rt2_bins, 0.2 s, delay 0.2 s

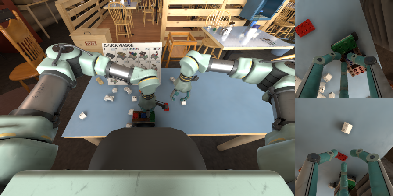R 475 -187 814, 0 0 -100, -100 5 0, 37, tips 0 -27 147, 23 13 146, -23 14 146. L 386 -3 795, 1 0 -100, -100 -3 -1, 19, tips 0 18 146, 15 -8 146, -15 -8 145. Base. Head 0 52. Camera 99 -1 1285, 62 0 -79, 0 -100 0

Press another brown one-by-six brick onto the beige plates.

0 128 128 128 128 128 128 188 128 128 128 128 128 128 128 128 128 128 128 128 128 128 128 208 128 128 128 129 127 128 128 127 128 128 128 128 128 128
